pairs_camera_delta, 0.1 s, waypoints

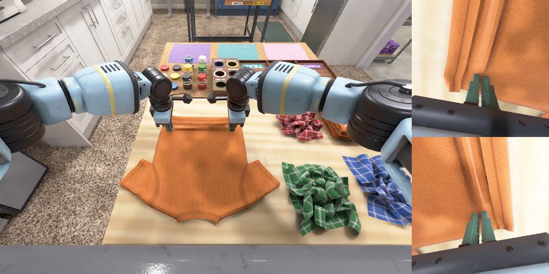R 102 -39 648, 0 55 84, 0 -84 55, 6. L -142 -38 649, 0 55 84, 0 84 -55, 6. Base. Head 0 53. Camera 1271, 0 -61 -80

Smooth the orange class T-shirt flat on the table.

R: position x=+0 y=+4 z=+3 grip=+2 | L: position x=+0 y=+3 z=+4 rotation rx=+0.1 ry=+0.0 rz=+0.0 grip=+2 | base forward=+0 left=+0 turn_left=+0.0 | head pan=+0.0 tilt=+0.2
